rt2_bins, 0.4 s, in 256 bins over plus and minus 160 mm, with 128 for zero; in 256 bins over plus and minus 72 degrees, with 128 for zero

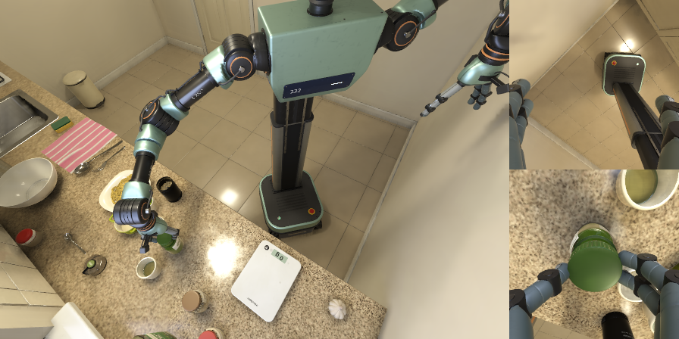R 409 -609 1027, -1 -4 -100, -16 -99 4, 47, tips 0 -33 145, 12 32 146, -12 32 146. L 314 326 1318, 0 0 -100, 0 -100 0, 126, tips 0 75 145, 12 -74 147, -12 -74 147. Camera 712 -280 1815, -54 4 -84, 18 98 -8

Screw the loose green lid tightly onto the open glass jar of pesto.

0 129 129 123 131 127 128 190 128 128 128 128 128 128 128 128 128 128 128 128 128 128 128 0 128 128 128 128 128 128 128 128 128
